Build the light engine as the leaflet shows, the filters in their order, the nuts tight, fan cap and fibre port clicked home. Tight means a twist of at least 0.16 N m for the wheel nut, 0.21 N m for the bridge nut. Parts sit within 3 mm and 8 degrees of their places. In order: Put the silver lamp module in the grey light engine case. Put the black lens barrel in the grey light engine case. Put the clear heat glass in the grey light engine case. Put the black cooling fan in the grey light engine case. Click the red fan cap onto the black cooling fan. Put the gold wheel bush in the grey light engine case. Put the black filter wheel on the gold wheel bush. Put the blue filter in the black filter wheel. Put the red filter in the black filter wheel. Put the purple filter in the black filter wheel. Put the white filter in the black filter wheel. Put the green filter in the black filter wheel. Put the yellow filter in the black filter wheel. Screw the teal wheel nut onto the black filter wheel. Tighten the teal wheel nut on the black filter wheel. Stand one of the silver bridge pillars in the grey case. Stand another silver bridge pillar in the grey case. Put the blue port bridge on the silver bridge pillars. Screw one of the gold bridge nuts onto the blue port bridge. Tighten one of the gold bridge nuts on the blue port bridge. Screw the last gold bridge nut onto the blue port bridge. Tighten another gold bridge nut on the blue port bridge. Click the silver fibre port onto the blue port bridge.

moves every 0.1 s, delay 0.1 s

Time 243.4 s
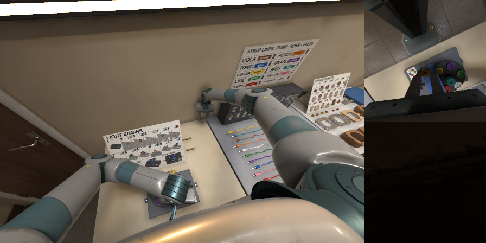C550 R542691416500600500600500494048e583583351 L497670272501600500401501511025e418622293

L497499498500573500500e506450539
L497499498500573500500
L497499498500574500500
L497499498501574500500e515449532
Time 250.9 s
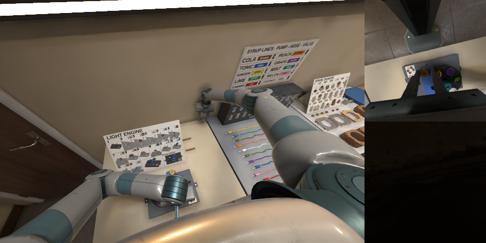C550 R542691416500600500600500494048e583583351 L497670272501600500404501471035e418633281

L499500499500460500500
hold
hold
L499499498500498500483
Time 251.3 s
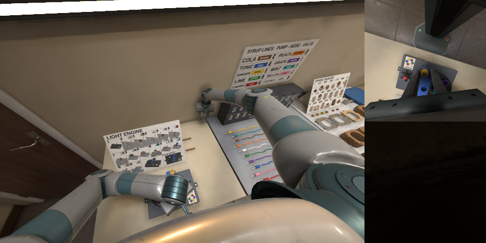C550 R542691416500600500600500494048e583583351 L497670272500600500426500433035e418633281

hold
hold
hold
L498499497500513501500
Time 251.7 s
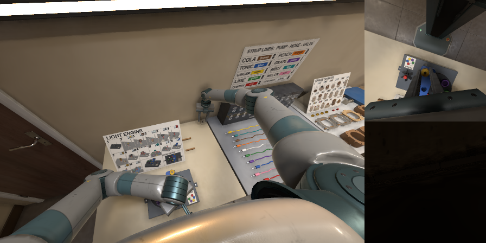C550 R542691416500600500600500494048e583583351 L497670272501600500427501432025e418633281

L498499497500535501490
L498499497500556501500e495465539
L498499497500568501500
L498499497500573501500
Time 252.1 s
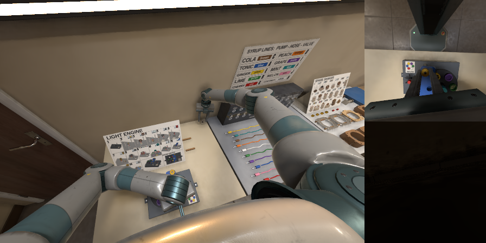C550 R542691416500600500600500494048e583583351 L497670272501600500411501455025e418629286

L497499497500575501500e501451545
L497499496500576500500
L497499497500576500500
L496499497500576501500e510448538
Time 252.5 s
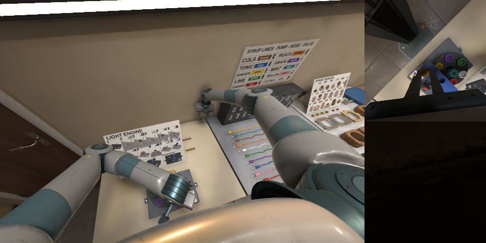C550 R542691416500600500600500494048e583583351 L497670272501600500410501543025e418614300

L496499497500576501500e514447536
L496499497500576501500e517447533
L496499497500576501500e519448530
L496499497500575501500e521447528
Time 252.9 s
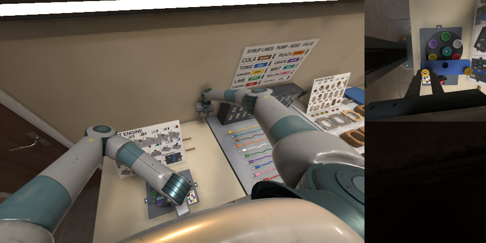C550 R542691416500600500600500494048e583583351 L497670272501600500471501596025e422599311

L496499498501575501500e525447525
L496499498501576500500e527446522
L496499498501576501500
L496499498501576501500
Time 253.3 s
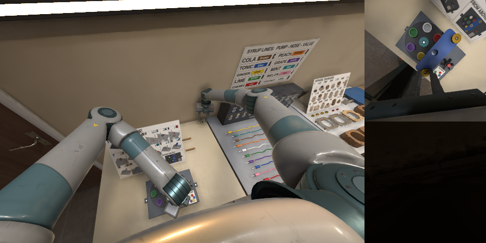C550 R542691416500600500600500494048e583583351 L497670272501600499551500586025e430583320

L496498499501576501500e536447513
L496498499501574501500e539447510
L496498499501572501500e540448507
L496498499501571501500e530462504
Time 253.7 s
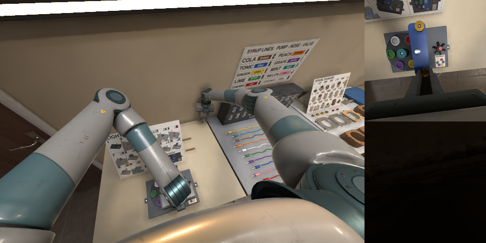C550 R542691416500600500600500494048e583583351 L497670272501600499598500521025e441567324

L497498500501570501500e520474502
L497498500501569501500e510486501
L497498500501569501500e505493500
L498498499501569500500e500497500
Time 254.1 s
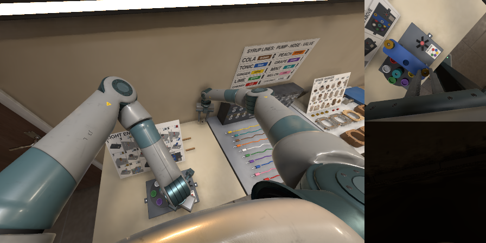C550 R542690416500600500600500494048e583583351 L497670272500600499590500456025e449558325

L498498499501569500500e499498500
L498498499501569500500e501495500
L498498499501569500500e500496500
L498498499501569500500e505491500
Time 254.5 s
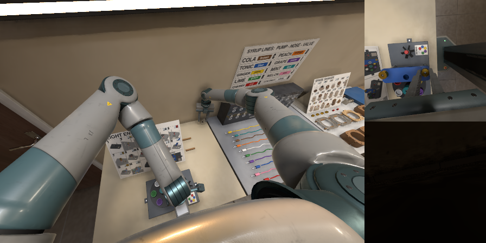C550 R542691416500600500600500494048e583583351 L497670272500600500526500404025e450558325

L498498499501570500500
L498498499501572500500
L498498499501561500500
L498498499501541500500e522475497
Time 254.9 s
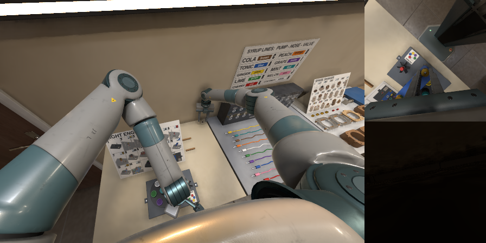C550 R542691416500600500600500494048e583583351 L497670272500600500452500412025e455552325

hold
hold
hold
hold
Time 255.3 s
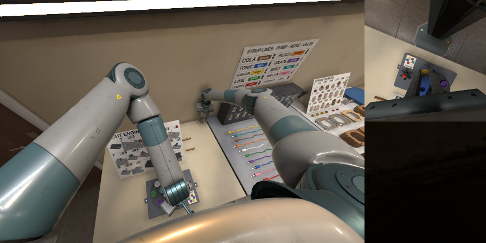C550 R542691416500600500600500494048e583583351 L497670272500600500431500427025e461547324

L499499498500500500500
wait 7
L499499499500500500515
L499499499500500500510
hold
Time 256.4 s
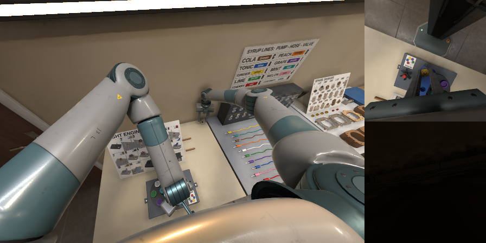C550 R542691416500600500600500494048e583583351 L497670272500600500431500427033e461547324

L499499499501486500500e482513503
L499499498501464500500
L498499498500444500500
L498499498500432500500
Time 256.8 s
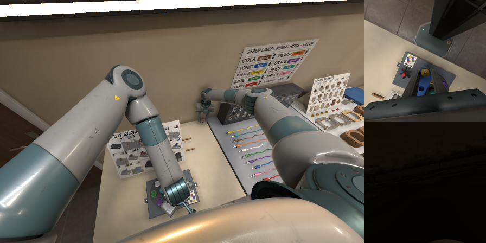C550 R542691416500600500600500494048e582584351 L497670272500600500442500419035e457551325

L498499498500428500500
L498500498500427500500
L499500498500427500500
L499500498500426500500
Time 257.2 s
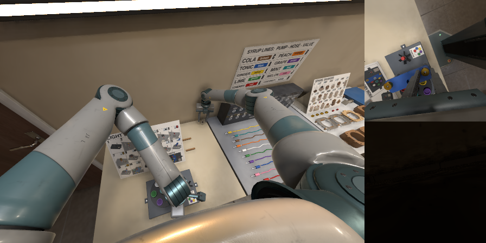C550 R542691416500600500600500494048e583584351 L497670272500600500514500401035e443566324

L499500499500426500500
L498500499500426501500
L498500499501426501500
L499499498501426501500
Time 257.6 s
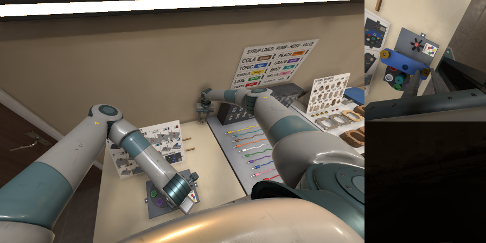C550 R542691416500600500600500494048e583584351 L497670272500600499582500443035e431583320

L500499498501426500500
L500500498501426500500
L499500499501426500500
L499500499501427500500
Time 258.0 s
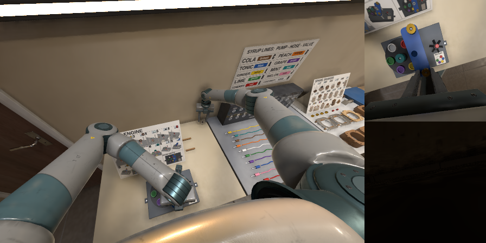C550 R542691416500600500600500494048e583584351 L497670272499600499598501522035e423598312

L499500499501427500500
L500500499501426500500
L500500499501426500500
L499500499501426500500
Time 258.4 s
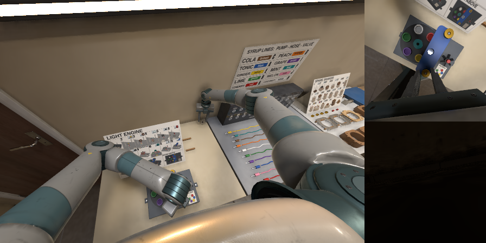C550 R542691416500600500600500494048e583584351 L497670272500600499551501586035e419613301

L499500498500426500500
L499500499501426500500
L499500499501427500500e502535461
L498500499501427500500e501522474
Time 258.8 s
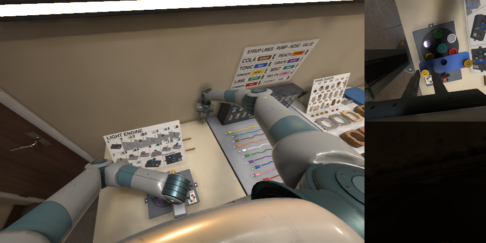C550 R542691416500600500600500494048e583584351 L497670272500600499471501596035e418628288

L498499498501426500500e500510487
L499499499501426500500e499503496
L499499499500426500500e499499500
L500500499500426500500e500499502
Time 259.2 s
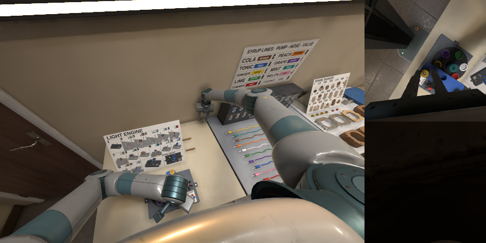C550 R543691416500600500600500494048e583584351 L497670272501600500410501544035e418633281

L500499498500426500500e500498502
L500499498500427500500e500498503
L500499499500441500500e500498502
L499499499500463500500
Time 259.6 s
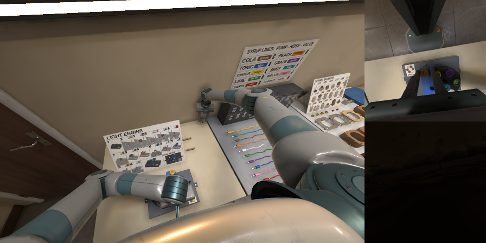C550 R542691416500600500600500494048e583584351 L497670272500600500406501465035e418633281

L499499499500482500500
L499499499500493500483
hold
hold
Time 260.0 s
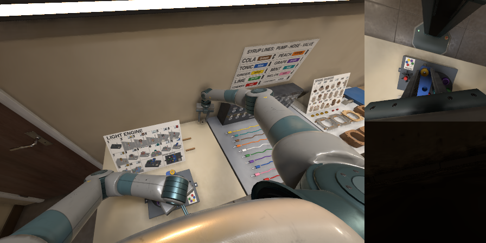C550 R542691416500600500600500494048e583584351 L497670272501600501423501436026e419634281

hold
L498500498500501501500
L498500498500515501490
L498500497500538501500
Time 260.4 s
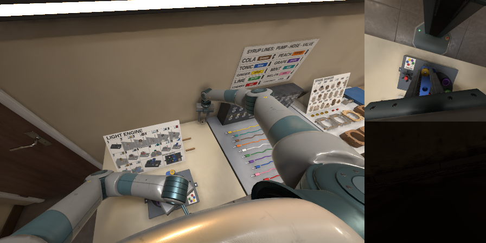C550 R542691416500600500600500494048e583584351 L497670272501600501423501436026e418634281

L498500498500558501500e494463540
L498500497500569501500
L497500497500573501500
L497500497500575501500
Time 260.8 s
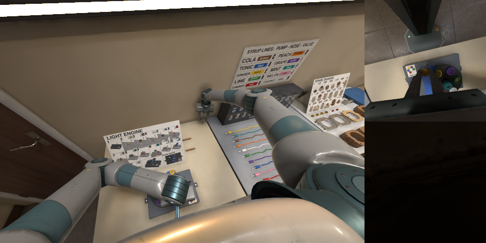C550 R542691416500600500600500494048e583584351 L497670272501600500402501480025e418625290

L497500497500576501500e504450543
L497500497500576501500
L496500497500576501500
L496500497500576501500e514448535
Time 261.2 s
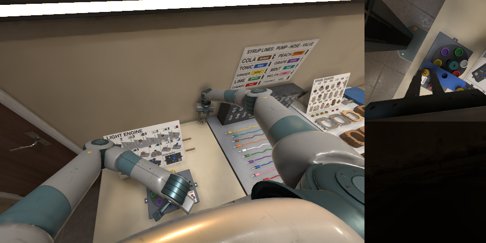C550 R542691416500600500600500494048e583584351 L497670272501600500425501567025e419610303

L496500497500576501500e517447533
L496499497500576501500e520447530
L496499498500575501500e523447527
L496499498501575501500e525447525
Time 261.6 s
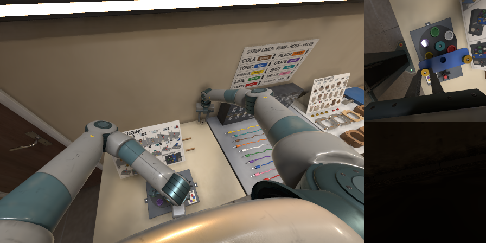C550 R542691416500600500600500494048e583584351 L497670272501600499499501600025e424595314

L496499498501576501500e529447522
L496499498501576501500e532447519
L496500498501576501500e534448516
L496500499501576501500e537447513
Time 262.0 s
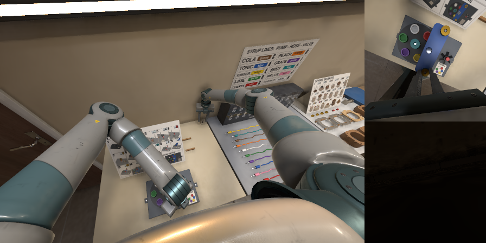C550 R542691416500600500600500494048e583584351 L497670272501600499573500569025e433579321

L496499499501574501500e538448510
L496499499501572501500
L496499499501570501500e529463504
L496499499501570501500e520475502
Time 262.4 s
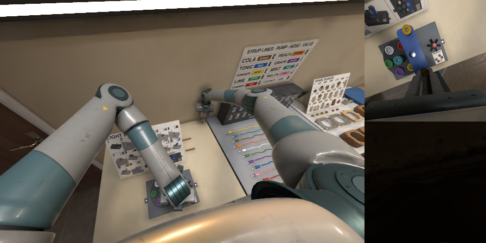C550 R542691416500600500600500494048e583584351 L497670272501600499600499495025e445563325

L496499499501569501500e510486501
L497499499501569501500e504493501
L497499499501569501500e500499500
L497498499501569501500e498500500
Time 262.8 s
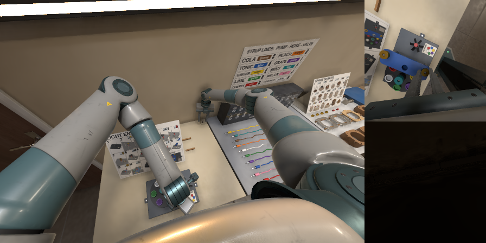C550 R542691416500600500600500494048e583583351 L497670272500600499569499428025e449558325

L498498499501569500500e499500499
L498498499501569500500e501495500
L498498499501569500500e508488500
L498498499501570500500
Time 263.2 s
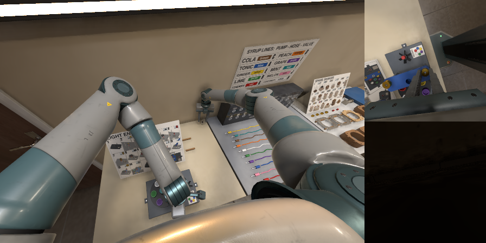C550 R542691416500600500600500494048e583584351 L497670272500600500501500400025e450558325

L498498499501572500500
L498498498501560500500e534465496
L498498498501539500500
hold
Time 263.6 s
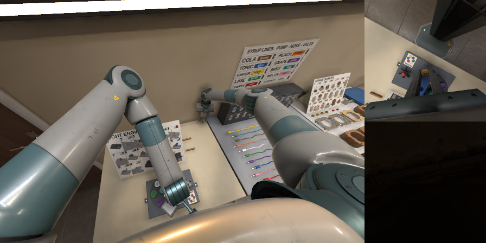C550 R542691416500600500600500494048e583583351 L497670272500600500435500424025e458549324

hold
hold
hold
L499499498500500500500
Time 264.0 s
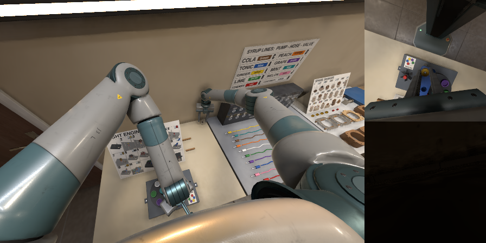C550 R542691415500600500600500494048e583584351 L497670272500600500427500431025e461547324

hold
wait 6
L499499499500500500514
L499499499500500500510
hold
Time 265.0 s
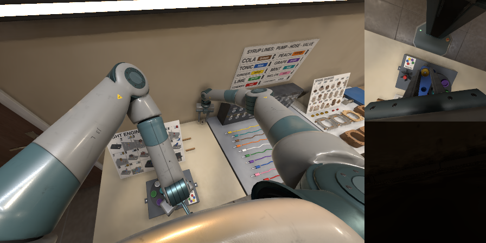C550 R542691416500600500600500494048e583584351 L497670272500600500427500431039e461547324

L500500499
hold
L499500498500484500500e481514503
L498499498500462500500
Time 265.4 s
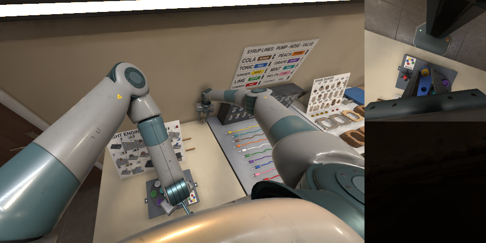C550 R542691416500600500600500494048e583584351 L497670272500600500428500431035e461547324

L497499497500442500500
L497499498500432500500
L498499498500428501500
L499499498500427501500
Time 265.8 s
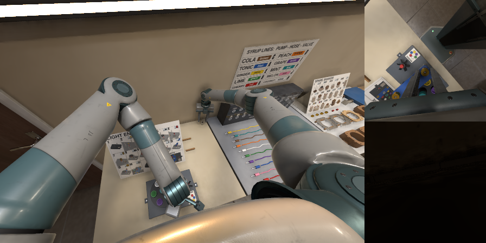C550 R542691416500600500600500494048e583584351 L497670272500600500480500402035e449558325

L499500498501427501500
L499500498501427500500
L499500499501426500500
L498499499500426500500
